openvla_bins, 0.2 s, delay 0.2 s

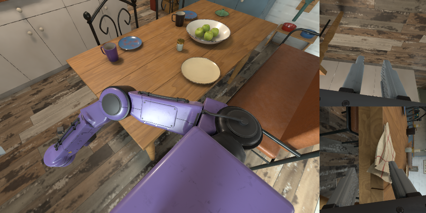R -296 70 638, 33 -52 78, 13 -80 -59, 56. L -526 153 401, -33 10 94, -79 51 -33, 32. Camera 1334, 0 -55 -84

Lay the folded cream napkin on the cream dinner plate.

131 119 132 128 127 129 119 128 128 128 128 128 128 86
